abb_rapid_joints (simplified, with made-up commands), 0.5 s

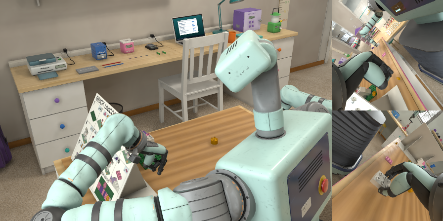R joints -29 64 38 113 140 -98 -45, 278 -454 69, 1 2 -100, 34 94 2, 28, tips 13 19 104, 20 60 105, 6 60 105. L joints 70 65 -38 130 137 -87 -1, 349 98 211, -1 -3 -100, 26 97 -3, 0, tips 18 -37 67, 15 -40 105, 5 -37 63. Torso joints 174. Base. Camera -204 643 797, 61 -65 -45, -74 -67 -4
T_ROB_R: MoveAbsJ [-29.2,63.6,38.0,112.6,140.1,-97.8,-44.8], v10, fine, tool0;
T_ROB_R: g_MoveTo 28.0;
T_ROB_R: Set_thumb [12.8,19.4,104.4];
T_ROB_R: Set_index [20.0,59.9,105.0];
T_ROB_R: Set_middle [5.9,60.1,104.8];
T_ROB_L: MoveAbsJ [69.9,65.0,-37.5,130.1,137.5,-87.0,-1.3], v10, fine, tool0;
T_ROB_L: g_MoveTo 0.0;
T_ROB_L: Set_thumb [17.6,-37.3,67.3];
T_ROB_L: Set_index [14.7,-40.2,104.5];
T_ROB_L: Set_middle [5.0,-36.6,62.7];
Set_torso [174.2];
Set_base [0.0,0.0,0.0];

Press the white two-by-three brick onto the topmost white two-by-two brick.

T_ROB_R: MoveAbsJ [-23.6,68.6,33.7,115.7,138.0,-92.6,-38.7], v100, fine, tool0;
T_ROB_R: g_MoveTo 12.9;
T_ROB_R: Set_thumb [13.6,25.7,102.7];
T_ROB_R: Set_index [19.7,56.4,104.4];
T_ROB_R: Set_middle [5.7,56.9,104.0];
T_ROB_L: MoveAbsJ [69.9,65.0,-37.5,130.0,137.5,-87.0,-1.4], v10, fine, tool0;
T_ROB_L: Set_thumb [18.4,-37.6,67.3];
T_ROB_L: Set_index [14.6,-40.1,105.2];
T_ROB_L: Set_middle [5.0,-36.6,62.6];
Set_base [0.0,-0.2,0.0];
